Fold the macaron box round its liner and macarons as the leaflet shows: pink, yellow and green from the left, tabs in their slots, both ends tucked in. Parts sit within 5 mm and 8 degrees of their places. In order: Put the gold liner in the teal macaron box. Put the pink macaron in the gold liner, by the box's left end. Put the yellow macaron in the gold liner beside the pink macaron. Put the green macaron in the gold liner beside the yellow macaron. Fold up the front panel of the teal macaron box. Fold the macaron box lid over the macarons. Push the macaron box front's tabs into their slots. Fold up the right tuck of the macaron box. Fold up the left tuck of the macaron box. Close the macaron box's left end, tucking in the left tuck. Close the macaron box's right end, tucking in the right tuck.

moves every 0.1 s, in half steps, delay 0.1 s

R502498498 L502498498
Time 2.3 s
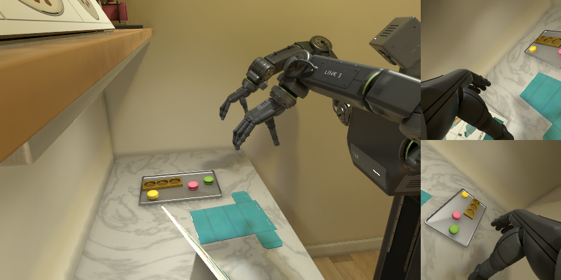C522 R520584515500600500400500496081t513490603i518589604m503589605r489590602l476588586e606528557 L525570415500600500600500504081t513510603i518411604m503410605r489410602l476412586e583534348

Rm500499500
Ri498500500m500484499r500491501l500498501
Ri496500500m500463488r500464495l502480506
Ri496500500m501452468r502446473l505455497
Ri497500500m502463463r502455456l506448474
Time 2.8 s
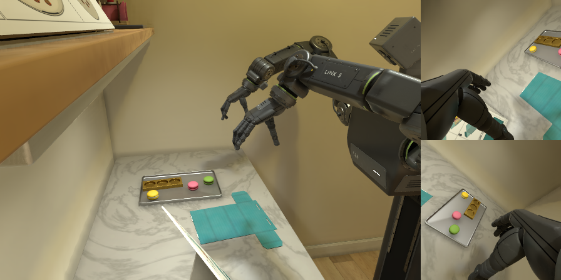C522 R520584515500600500400500496074t513490603i515589604m503563600r489567602l477577590e606528557 L525570415500600500600500504081t513510603i518411604m503410605r489410602l476412586e583534348

Rm502483472l504466460
Rr501496480l502488467
Rm500499494l500499487
Rm500500496r500500496l500500496
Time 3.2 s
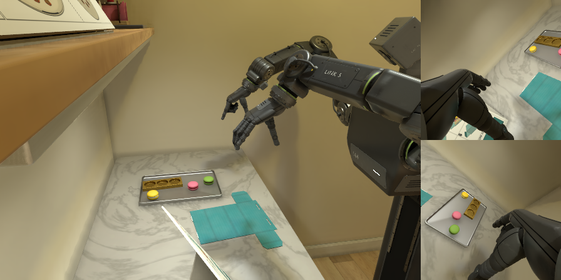C522 R520584515500600500400500496061t513489603i513589604m505537566r492533560l482532553e606528557 L525570415500600500600500504081t513510603i518411604m503410605r489410602l476412586e583534348

R502496500r500501496l500500498 L502496500
R502486500e498486500 L502486500e498488500
R502470500e498472500 L502472500e498472500
R504454498e498454500 L504454498e500456500
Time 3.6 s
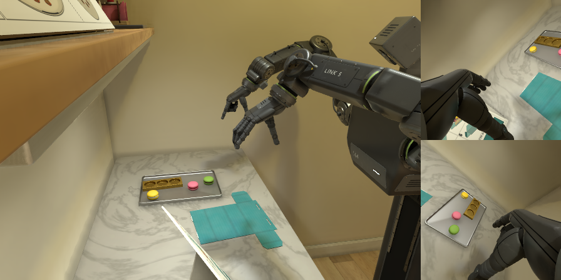C522 R520583515500600500400500496061t513489603i513589604m505537563r492534556l482532550e606528557 L525569415500600500600500504081t513510603i518411604m503410605r489410602l476412586e583534348

R504440498e500446498 L504440498e500446502
R504432498e500442498 L504434498e500442502
R502432498e498442498 L502434498e500442502
R502436500e498442498 L502438498e498444502
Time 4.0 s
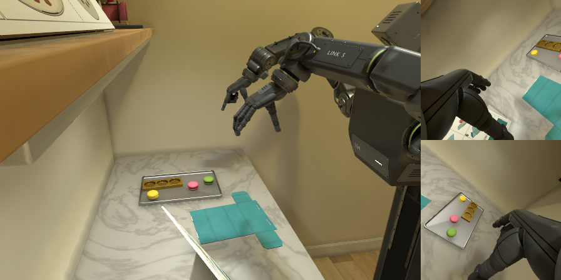C522 R520574515500600500400500496061t513489603i513589604m505537563r492534555l482532550e607520557 L525559415500600500600500504081t513510603i518411604m503410605r489410602l476412586e583526348

R502440500e498444498 L502440498e498444502
R502446500e498444500 L502446500e498446500
R502444498e498444500 L502444500e498444502
R502444498e496444500 L502444498e498444500
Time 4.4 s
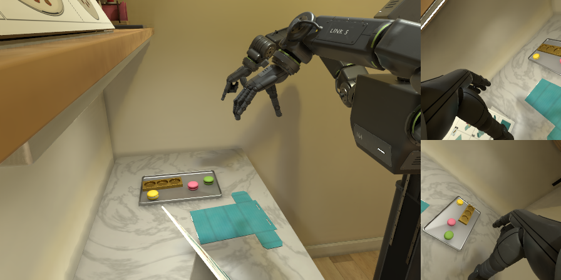C522 R520564515500600500400500496061t513489603i513589604m505537563r492534555l482532550e607511557 L525550415500600500600500504081t513510603i518411604m503410605r489410602l476412586e583517348

R502442498e498442498 L502442498e498444500
R502444500e498442498 L502444498e498446500
R504444500e498444498 L502444498e498446500
R504444498e498444500 L502446498e498446500
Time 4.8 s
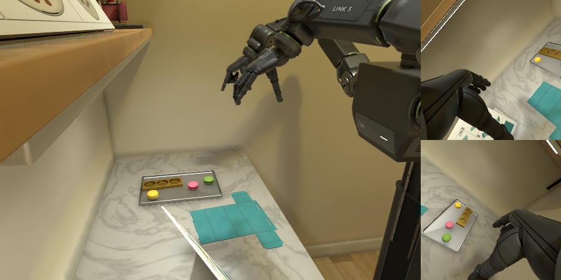C522 R520554515500600500400500496061t513489603i513589604m505537563r492534555l482532550e607500557 L525540415500600500600500504081t513510603i518411604m503410605r489410602l476412586e583505348

R502450498e496446500 L504450498e498446500
R502462498e494452500 L504462500e498454500
R502478498
hold
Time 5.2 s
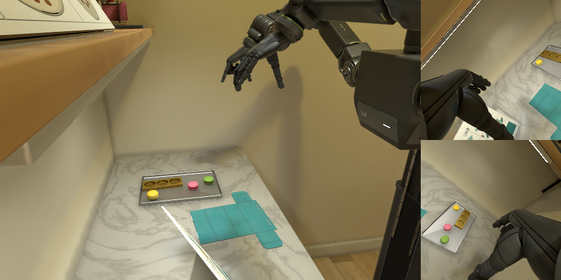C522 R520548515500600500400500496061t513489603i513589604m505537563r492534555l482532550e606493557 L525534415500600500600500504081t513510603i518411604m503410605r489410602l476412586e583499348

L502496498
hold
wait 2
B500500501
B503500510
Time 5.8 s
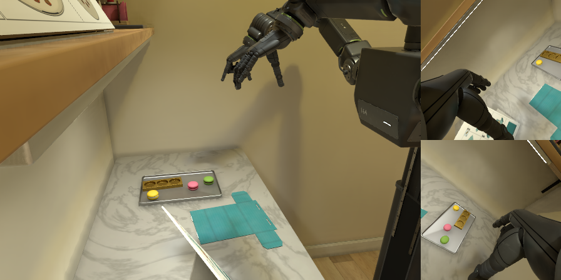C522 R520547515500600500400500496061t513489603i513589604m505537563r492534555l482532550e606491557 L525533415500600500600500504081t513510603i518411604m503410605r489410602l476412586e583497348

B508499526
R500498498 B513499543
B516499556
B518499563
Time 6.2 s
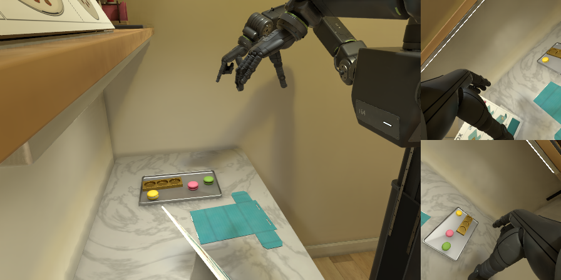C522 R513547506500600500401500489061t513489603i513589604m505537563r492534555l482532550e595491554 L525533407500600499599500511081t513510603i518411604m503410605r489410602l476412586e587497344

B518498562
B516498555
B512499542
B507500525
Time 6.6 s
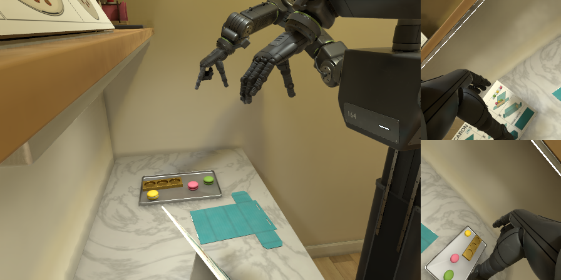C522 R496547481501600500404501471061t513489603i513589604m505537563r492534555l482532550e570492544 L525533386501600500596500529081t513510603i518411604m503410605r489410602l476412586e599497335

hold
hold
hold
hold
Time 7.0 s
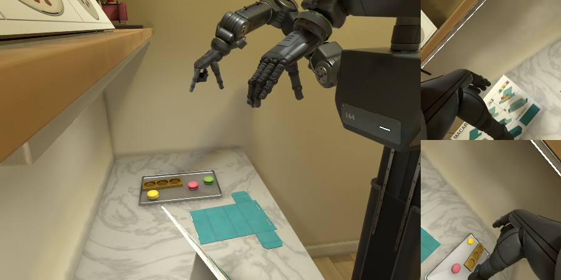C522 R494547475500600500406500467061t513489603i513589604m505537563r492534555l482532550e564492540 L527533381500600500594500533081t513510603i518411604m503410605r489410602l476412586e602497333

hold
hold
hold
hold
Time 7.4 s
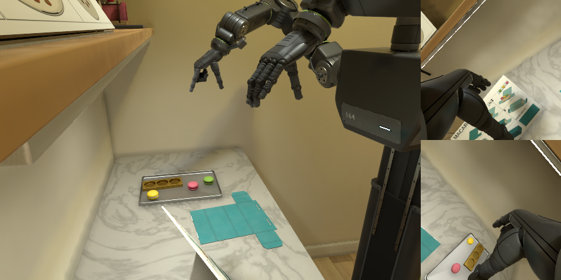C522 R494547475500600500405500467061t513489603i513589604m505537563r492534555l482532550e564492540 L527533381501600500594500533081t513510603i518411604m503410605r489410602l476412586e602497333

hold
hold
hold
hold
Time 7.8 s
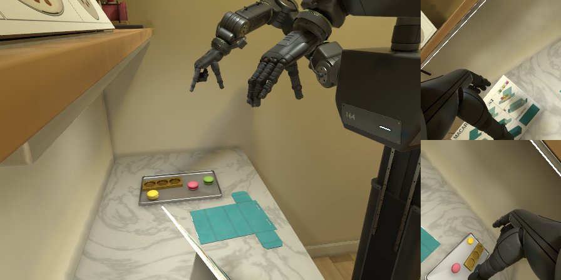C522 R494547475500600500405500467061t513489603i513589604m505537563r492534555l482532550e564492540 L527533381500600500594500533081t513510603i518411604m503410605r489410602l476412586e602497333

R500498502
R493496514496504504500
R482494531491510507500e500528524
R466492552487516511500e503548542
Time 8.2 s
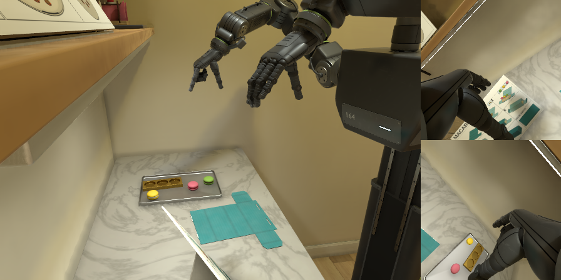C522 R493547476500600499405499468061t513489603i513589604m505537563r492534555l482532550e564492541 L527533381500600500594500533081t513510603i518411604m503410605r489410602l476412586e602497333

R453494573483522515500e504570554
R444502592479528517500e506594563
R436514610475534518500e510614567
R432530624471540520500e512640567
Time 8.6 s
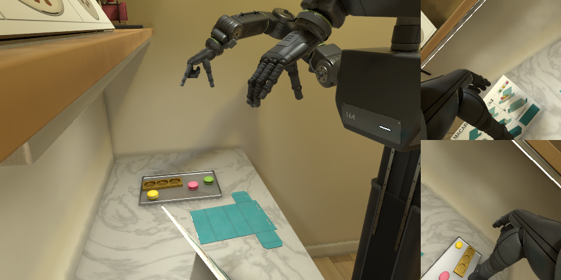C522 R485546487491599489402489481061t513489603i513589604m505537563r492534555l482532550e565502549 L527533381500600500595500533081t513510603i518411604m503410605r489410602l476412586e602497333

R431554630469546518500e508662557
R435580630469550516500
R442606620467552512500
R449632603467554508500e506702498
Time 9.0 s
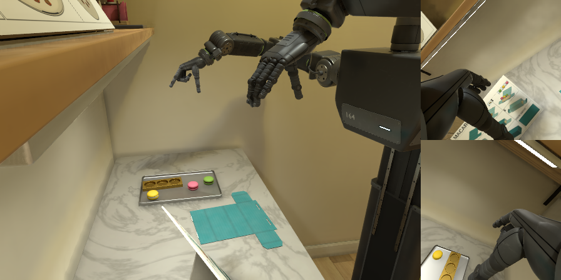C522 R472557510476594474403478512061t513489603i513589604m505537563r492534555l482532550e567535560 L527533381500600500595500533081t513510603i518411604m503410605r489410602l476412586e602497333

R457652575468552504500e506704474
R465668544470550500500e500700448
R473674508472546496500e497690426
R480672477474540494500e494674405
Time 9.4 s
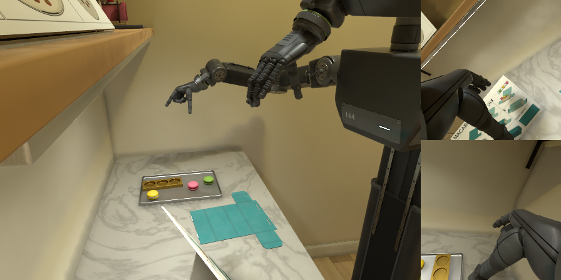C522 R465583520467588465411483542061t513489603i513589604m505537563r492534555l482532550e568567554 L527533381500600500594500533081t513510603i518411604m503410605r489410602l476412586e602497333

R487660449476534492500e493654393
R493644429479530491500e494632387
R498622418483524491500e493608389
R502598416487520491500e495584399
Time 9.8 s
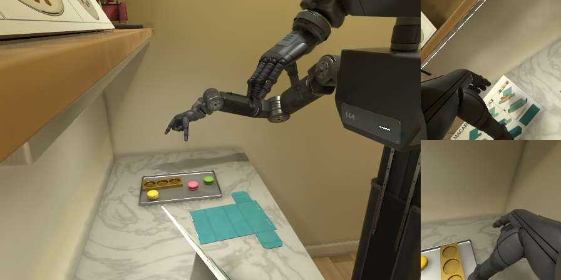C522 R462607511465585460419494558061t513489603i513589604m505537563r492534555l482532550e567589538 L527533381500600500594500533081t513510603i518411604m503410605r489410602l476412586e602497333

R503574422490514493500e496562414
R504552438492510495500e496544434
R505532458
hold
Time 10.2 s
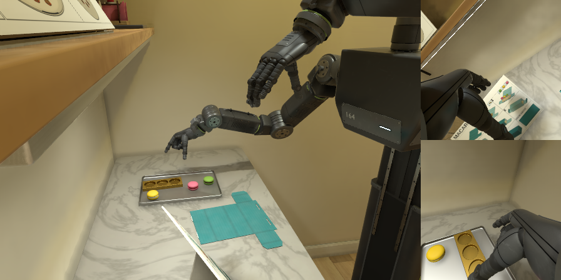C522 R462617501465584458422499563061t513489603i513589604m505537563r492534555l482532550e567597528 L527533381500600500594500533081t513510603i518411604m503410605r489410602l476412586e602497334

hold
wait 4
R502496500
R504496500
hold
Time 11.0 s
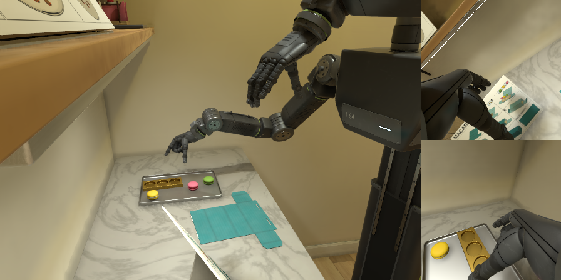C522 R462618499465584458423500564061t513489603i513589604m505537563r492534555l482532550e567599525 L527533381500600500594500533081t513510603i518411604m503410605r489410602l476412586e602497334

hold
hold
R492518497500518498500t500503501i500497501
R482542495502536496500t500505501i500496501
R471564490502554494500t500504501
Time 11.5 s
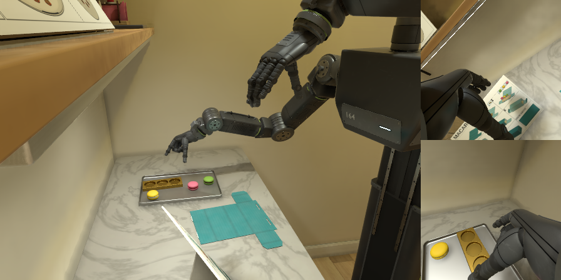C522 R462618499465584459424500565060t513490603i513588604m505537563r492534555l482532550e567599524 L527533381500600500594500533081t513510603i518411604m503410605r489410602l476412586e602497334

R463578485505564492500t500505501i500494501
R459584483507570492500t500504501
R459586485507570492500t500508502i500491502m500500498r500500499l500501499
R465574486506562494500t500501500i500499500m500500499r500499500
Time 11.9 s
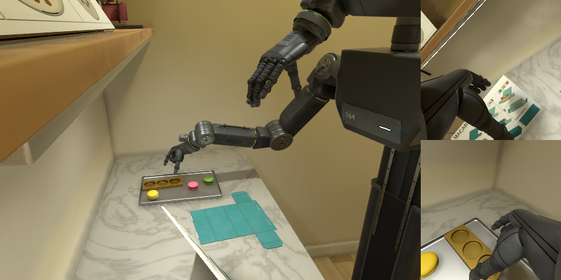C522 R456630498457586472449502586051t513496605i513582606m505537563r492534555l482532550e561602509 L527533381500600500594500533081t513510603i518411604m503410605r489410602l476412586e602497334

R473560486506550494500t500503500i500496500r500500499
R479542489t500506500i500493500m500500498r500500498l501500498
R483532491504516498500t500498499i500501499m500500501r500500501l501500501
Rt500501499i500498499r500500501
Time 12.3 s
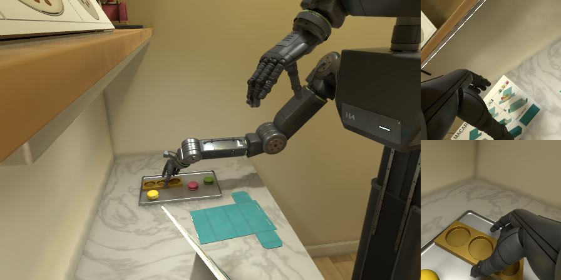C522 R450642497454588488476501597043t513501605i513576606m505537561r492534554l482533549e551598495 L527533381500600500594500533081t513510603i518411604m503410605r489410602l476412586e602497334

R496508498t500500499i500499499
Ri500496500
Rt500504500i500494500
Rt500504500
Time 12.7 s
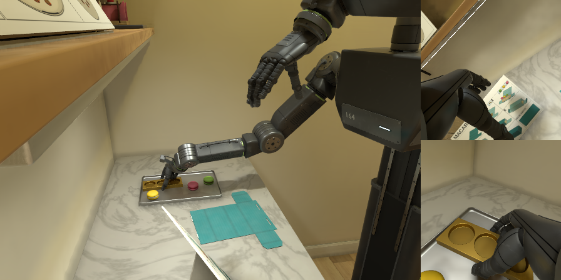C522 R449644496454588490479500598041t513502605i513573605m505537562r492534555l483533550e548596492 L527533381500600500594500533081t513510603i518411604m503410605r489410602l476412586e602497333

Rt500504500i500495500
Rt499500500i500499500
Rt500505500i500494500m500500499r500500499l500500499
Rt500510500i500489499m500500497r500500497l500500498
Rt501513500i501488499
Rm500500497l500500498
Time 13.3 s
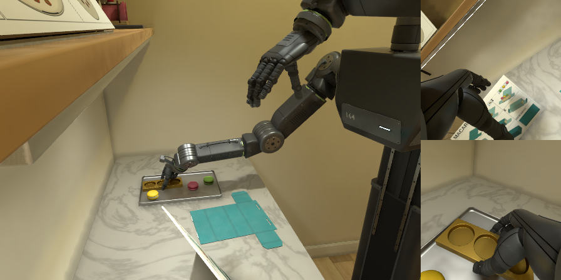C522 R449644496454588490479500598036t513504605i513569605m505537561r492534554l482533549e548596492 L527533381500600500594500533081t513510603i518411604m503410605r489410602l476412586e602497333

Rt501514500i501487499m500500497r500500498l500500498
Rr500500498
Rm500500497r500500498l501500498
hold
Rt501513499m500500498r500500498l500501498
R502482502m500500498r500500498l500500498
R502456502
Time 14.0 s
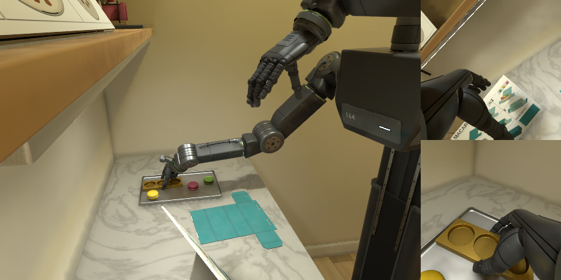C522 R449644496454588490479500598035t513505605i513569605m505537556r492533550l483534546e548596492 L527533381500600500594500533081t513510603i518411604m503410605r489410602l476412586e602497333

R516434495498492500500m500500498r500501498l500501498
R543426483498478500500e545532539
R577440465500458500500
R606462447500438500500
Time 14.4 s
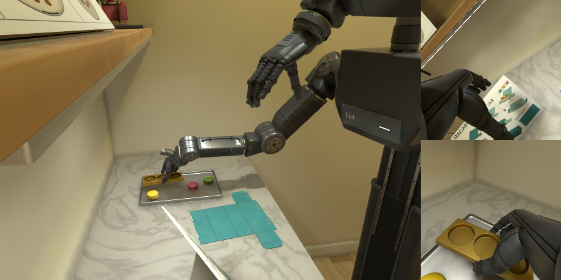C522 R452635495455588487473500596035t513505605i513569605m505537553r492534548l482535543e555600497 L527533381500600500594500533081t513510603i518411604m503410605r489410602l476412586e602497333

R627484432500424500500t500513499m500501499r499501499
R639494425500418500500e622538590
R646498422500414500500e616520596
R646500422498414500500e603502601
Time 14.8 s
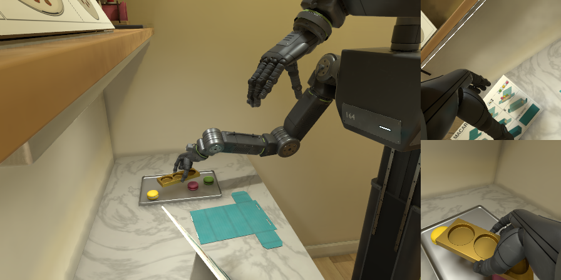C522 R469632486462588473442500582035t513505604i513569605m505538552r491535547l482535543e569607507 L527533381500600500594500533081t513510603i518411604m503410605r489410602l476412586e602497333

R645502424498412498500
R644502421498412498500
R642500419498412498500
R642500419498414498500
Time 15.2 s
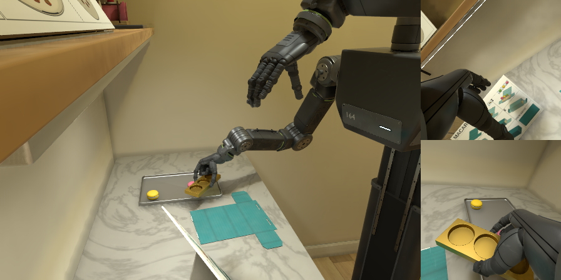C522 R492632473478589459411499546036t513505604i513569605m505538552r491535547l482535543e585606522 L527533381500600500594500533081t513510603i518411604m503410605r489410602l476412586e602497334

R639500423498416498500
R631502429498420498500e507450575
R616504440498430498500
R596504450498442498500
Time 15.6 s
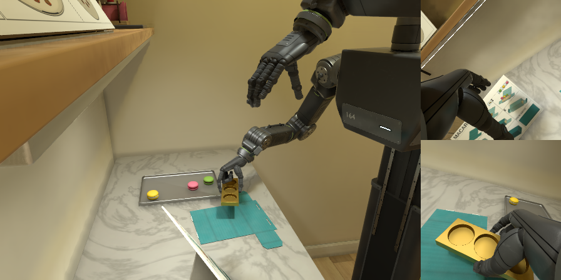C522 R514632460499589454400499502036t513505604i513569605m505538552r491535547l482535543e591600535 L527533381500600500594500533081t513510603i518411604m503410605r489410602l476412586e602497333

R569502465498458498500
hold
hold
hold
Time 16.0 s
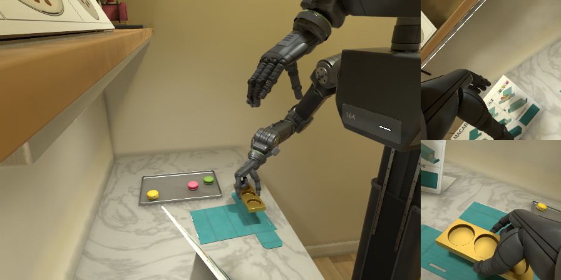C522 R527632454511589455403500476036t513505604i513569605m505538552r491535547l482535543e589595540 L527533381500600500594500533081t513510603i518411604m503410605r489410602l476412586e602497334

R504500500498498500500
hold
hold
R502498500
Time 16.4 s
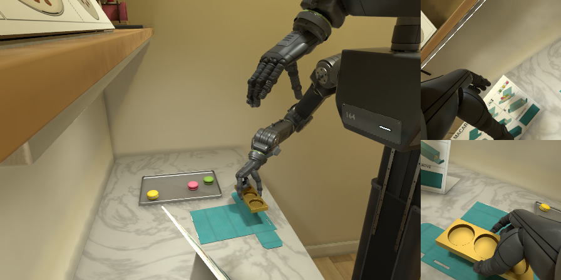C522 R528632453512588454403500474036t513505604i513569605m505538552r491535547l482535543e589595541 L527533381500600500594500533081t513510603i518411604m503410605r489410602l476412586e602497334

R504502496
R509518485
R514538471
R516548467
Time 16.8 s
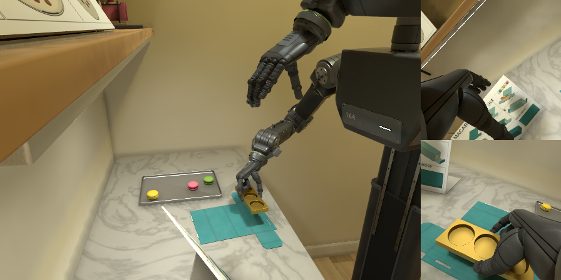C522 R528634452512588454404500474036t513505604i513569605m505538552r491535547l482535543e589595540 L527533381500600500594500533081t513510603i518411604m503410605r489410602l476412586e602497334

R514550471
R509544483
R507538490t500509500i501490499r500501500
R504524498t500503500i500497500
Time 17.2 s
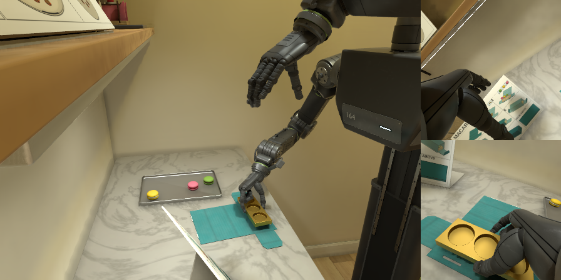C522 R530643448512588454404500474036t513505604i513569605m505538552r491535547l482535543e592601535 L527533381500600500594500533081t513510603i518411604m503410605r489410602l476412586e602497334

R504512500t500499500i500501500r500499500
Rt500499500r500499500
Rt500498500i500502500
Rt500498500i500502500
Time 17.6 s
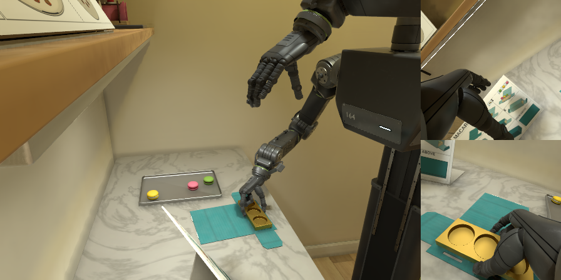C522 R530644448512588454404500474038t512503604i513570605m505538552r491535547l482535543e593601534 L527533381500600500594500533081t513510603i518411604m503410605r489410602l476412586e602497334

Rt500495500i500507500m500500502r500500501l500500501
Rt500493500i500510500m500499505r500500503l501498502
Rt500495500r500501504l500498504
Rm500500505r500499505l500499503
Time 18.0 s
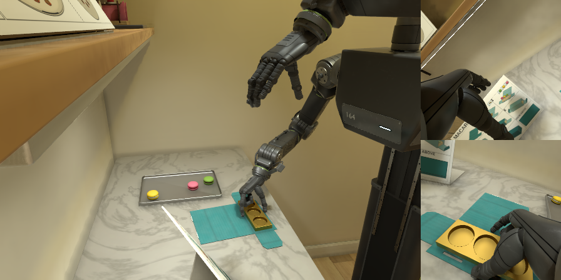C522 R530644448512588454403500474048t512497604i512579606m505537555r491534549l482534544e593601534 L527533381500600500594500533081t513510603i518411604m503410605r489410602l476412586e602497334

Rm500500505l500500502
Rt500501500m500500505r500500502l500500501
Rr500500502l500500501
Rl500500501
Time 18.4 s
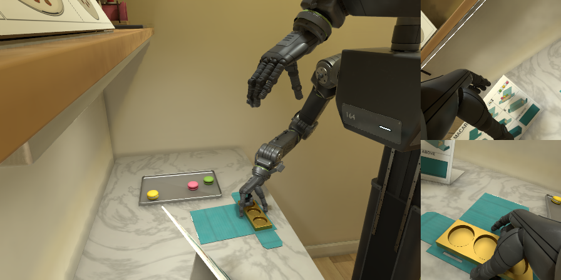C522 R530644448512588454403500474049t512497604i512581605m505537562r492534554l481533547e593601534 L527533381500600500594500533081t513510603i518411604m503410605r489410602l476412586e602497334

Rr500500502l501500501
Rl501500501
Rr500500501l500500501
R502484500l500500501
R502460500l500500501
R489434511t500505500i500496500l501500501
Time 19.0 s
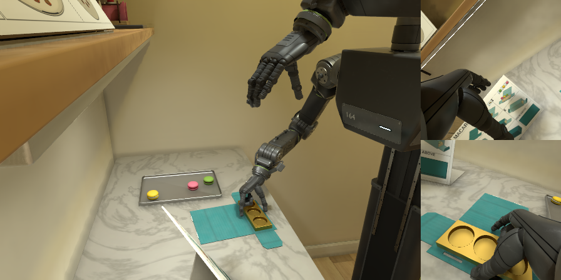C522 R530643448512588454403500474049t512497604i512581605m505537562r492534555l482533549e593601534 L527533381500600500594500533081t513510603i518411604m503410605r489410602l476412586e602497334

R470418528502502500500
R444428550504504500500t500502500i500499500
R421452571506504500500t500506501i500495501m500500499
R404476588508506503500t500501500i500499500m500499500
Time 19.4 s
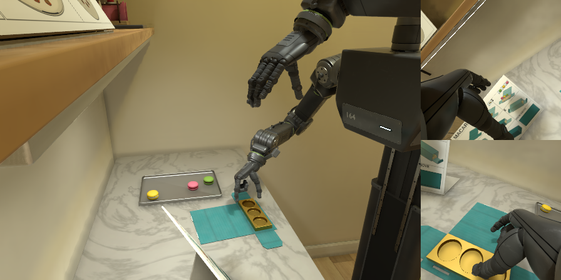C522 R525632453512589455403500475044t512501604i512578606m505537562r492534555l482533550e588597538 L527533381500600500594500533081t513510603i518411604m503410605r489410602l476412586e602497334

R393488597508506503500t500505500i500497500
R389492601510508503500t500507500i500494500m500500498r500500498l500500499
R387494601510508503500t501512500i501489500m500500497l500500498
R387496601508508503500t500496500i500502500m500500501r500500501l500500501
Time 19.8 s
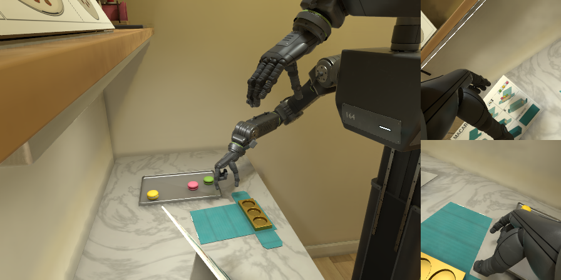C522 R507630468510591459402501478034t512508605i513572606m505536561r492534555l482533549e580588545 L527533381500600500594500533081t513510603i518411604m503410605r489410602l476412586e602497334

R389496601508506503500i500506499m500500502
R395496597508506503500
R402494590508506505500
R415492576508506503500
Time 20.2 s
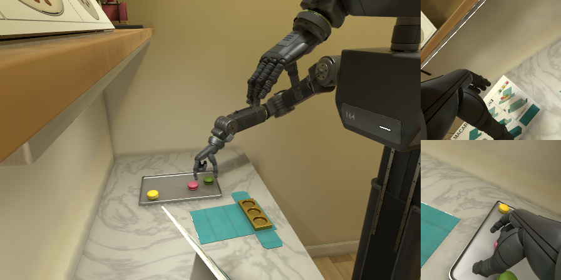C522 R489630484508592463402501481040t513503605i513576605m505536562r492534556l482533550e571582547 L527533381500600500594500533081t513510603i518411604m503410605r489410602l476412586e602497334

R432492560506506502500
R455494541506504502500
R476496522
hold
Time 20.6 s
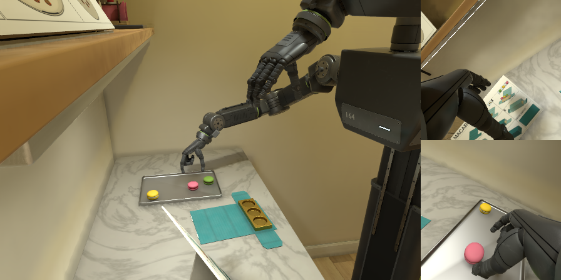C522 R478629494506594465401501484042t513502605i513576605m505536562r492534556l482533550e566579546 L527533381500600500594500533081t513510603i518411604m503410605r489410602l476412586e602497334

hold
hold
hold
R505520490t500504500i500495500
R505540482
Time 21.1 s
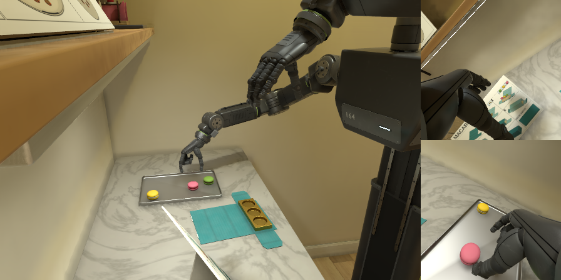C522 R477629495506594466401500484042t513502605i513576605m505536562r492534556l482533550e565579546 L527533381500600500594500533081t513510603i518411604m503410605r489410602l476412586e602497334

R508554476t500504500i500496500
R508554476i500496500r500500499
R507548480t500507500i500492500m500500498r500500497l500500498
R507538484t500499500i500499500m499500500r500500499l500499500
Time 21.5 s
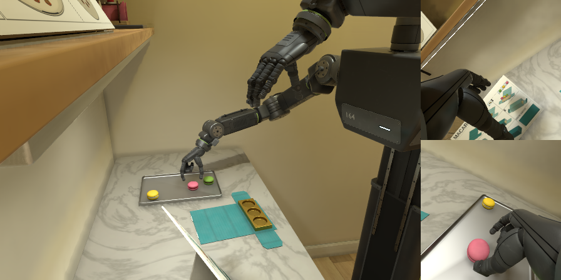C522 R478639491506594466401500484033t512507605i513569605m505537562r492534555l482533550e566584541 L527533381500600500594500533081t513510603i518411604m503410605r489410602l476412586e602497334

R505524490t500499500i500503500m500500501
Rt500498500m500500501r500500501l500500501
Rr500500501
Rt500502500i500496500
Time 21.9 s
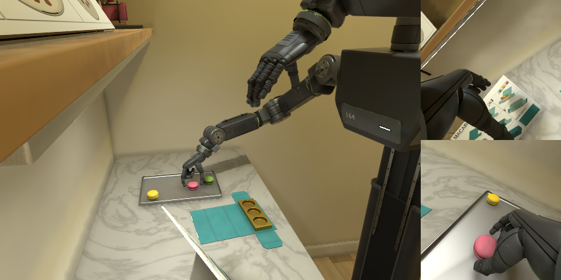C522 R478642490506594466401500484034t512507605i513571605m505536562r492534555l482532550e566586540 L527533381500600500594500533081t513510603i518411604m503410605r489410602l476412586e602497334

R502498500t500505500i500494500
hold
Rt500504500i500495500
Rt500504500i500495500
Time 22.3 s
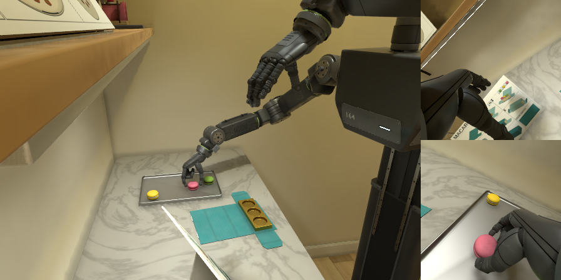C522 R478642490506594466401500484028t513511605i513566605m505537562r492534555l482533550e566586540 L527533381500600500594500533081t513510603i518411604m503410605r489410602l476412586e602497334

Rt500504500i500495500
Rt500504500i500495500
Rt500502500i500498500
Rt500506499i500494499m500500499r500500499l501500499
Rt500509498i501491498m500500497r500500497l501500498
hold
